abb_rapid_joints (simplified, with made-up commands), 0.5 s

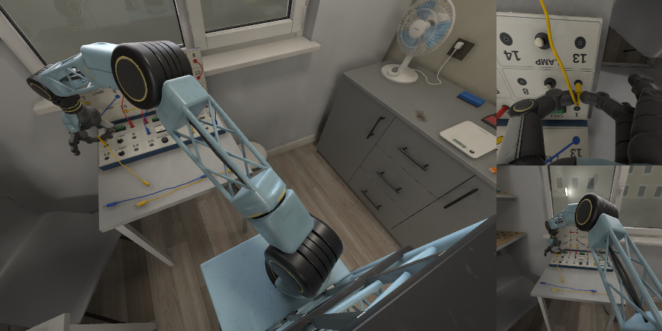R joints -20 51 22 63 -23 62 -44, 825 443 68, 13 2 -99, 5 100 3, 4, tips 0 -16 158, 30 95 176, 0 11 161, -30 95 176. Torso joints 330. Base. Camera 6 170 693, 53 -27 -80, -46 -89 0
MoveAbsJ [-20.1,51.3,21.8,63.0,-22.7,62.4,-44.4], v10, fine, tool0;
g_MoveTo 3.9;
Set_thumb [0.0,-15.9,158.3];
Set_index [30.3,94.9,175.9];
Set_middle [0.0,11.4,160.6];
Set_ring [-30.3,95.2,176.0];
Set_torso [329.6];
Set_base [0.0,0.0,0.0];

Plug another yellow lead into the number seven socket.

MoveAbsJ [-20.1,51.9,21.6,63.2,-22.8,61.7,-44.3], v20, fine, tool0;
g_MoveTo 0.0;
Set_thumb [0.0,-2.9,150.4];
Set_index [30.3,95.2,175.6];
Set_middle [0.0,-10.5,146.5];
Set_ring [-30.3,96.2,176.1];
Set_base [0.1,0.0,0.0];
